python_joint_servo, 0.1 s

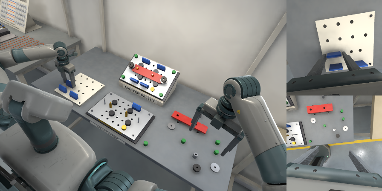R joints 149 69 -111 114 -57 112 -118, 402 -420 313, 0 0 -100, -25 -97 0, 128. L joints 96 77 -93 112 92 -92 35, 494 484 45, 0 0 -100, 0 -100 0, 70. Torso joints 623. Base. Camera -45 -347 867, 64 31 -71, 52 -85 9
right.servo_j([2.596, 1.205, -1.941, 1.997, -0.995, 1.960, -2.052])
right.gripper.move(0.128)
left.servo_j([1.678, 1.345, -1.624, 1.957, 1.610, -1.611, 0.613])
left.gripper.move(0.070)
torso.move(0.623)
base.move(0.000, 0.000, 0.000)

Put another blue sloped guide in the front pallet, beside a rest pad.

left.servo_j([1.677, 1.345, -1.623, 1.956, 1.611, -1.612, 0.612])
left.gripper.move(0.047)
